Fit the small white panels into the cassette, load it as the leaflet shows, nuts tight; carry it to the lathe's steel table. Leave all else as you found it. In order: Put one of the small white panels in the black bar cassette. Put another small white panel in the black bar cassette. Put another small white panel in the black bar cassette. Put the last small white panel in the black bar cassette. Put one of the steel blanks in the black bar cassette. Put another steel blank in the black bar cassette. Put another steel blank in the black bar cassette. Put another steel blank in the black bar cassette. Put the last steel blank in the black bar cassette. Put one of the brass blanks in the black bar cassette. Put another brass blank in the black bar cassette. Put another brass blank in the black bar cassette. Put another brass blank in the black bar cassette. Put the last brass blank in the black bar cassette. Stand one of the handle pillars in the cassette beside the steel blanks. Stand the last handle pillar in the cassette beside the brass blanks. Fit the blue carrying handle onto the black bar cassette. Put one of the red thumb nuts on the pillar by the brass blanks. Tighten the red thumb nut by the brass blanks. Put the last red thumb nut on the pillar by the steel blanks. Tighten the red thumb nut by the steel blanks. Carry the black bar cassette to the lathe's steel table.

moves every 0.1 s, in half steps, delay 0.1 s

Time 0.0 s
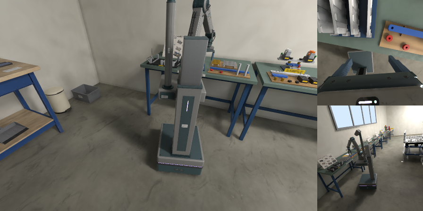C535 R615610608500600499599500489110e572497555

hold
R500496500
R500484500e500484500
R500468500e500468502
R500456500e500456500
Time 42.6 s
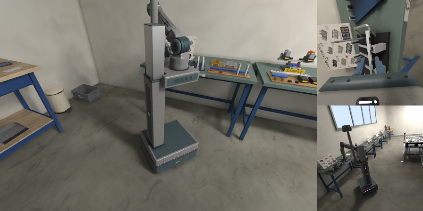C535 R532621652529561574476579444028e489504585

R510520523
R508518521
R505512512
hold
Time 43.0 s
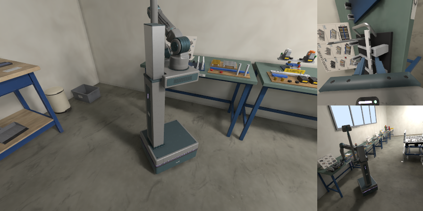C535 R534625657529561574476579444028e490508590

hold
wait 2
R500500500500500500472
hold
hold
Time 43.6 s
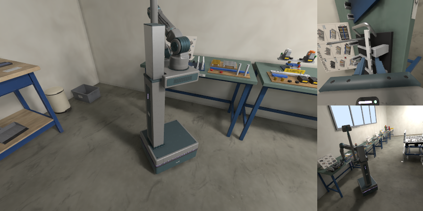C535 R534625657529561574476579444020e490509590

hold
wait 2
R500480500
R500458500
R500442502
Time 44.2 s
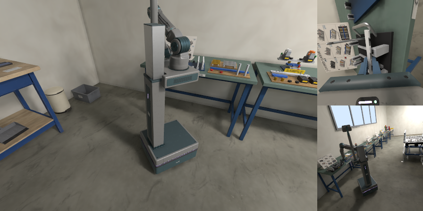C535 R534624657529561573476579444011e490508589

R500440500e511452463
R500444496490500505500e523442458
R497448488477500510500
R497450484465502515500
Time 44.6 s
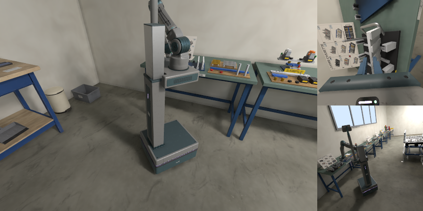C535 R533613657528564572475577441016e494496582

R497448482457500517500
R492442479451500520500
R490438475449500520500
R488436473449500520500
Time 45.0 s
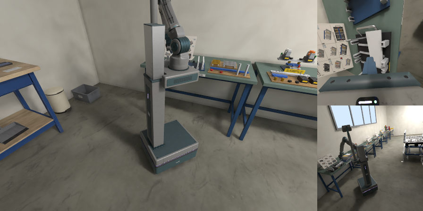C535 R532601653519584550467554422000e506482572

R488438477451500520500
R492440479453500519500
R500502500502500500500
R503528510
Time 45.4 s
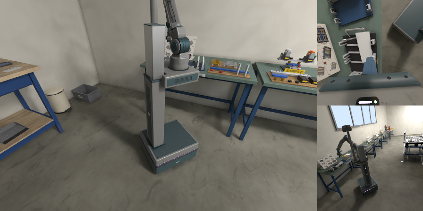C535 R530588647506598518462519410000e514476568

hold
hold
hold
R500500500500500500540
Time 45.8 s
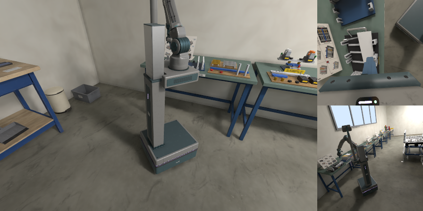C535 R531592649510596527462528412000e513477568

R500500500500500500540
R500500500500500500540
R500500500500500500540
R500500498500500500540
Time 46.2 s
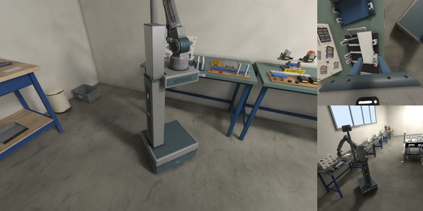C535 R531592649510596527462528412046e513477568

R500500500500500500533
R500500500
hold
hold
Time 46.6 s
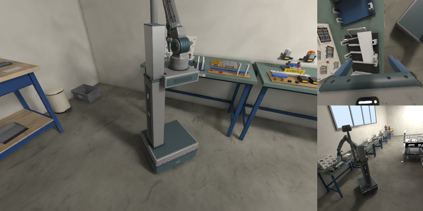C535 R530592649510596527462528412108e513477568

hold
R502506522490500499494
R503514546480500499500
R505528570468502500500
R508536578462502501500
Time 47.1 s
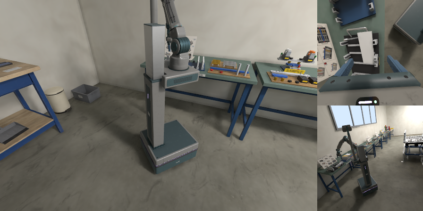C535 R531593653510598520463522410102e511481574

R507548566468500500500
R505556546480500499500
R502560526
R501562514
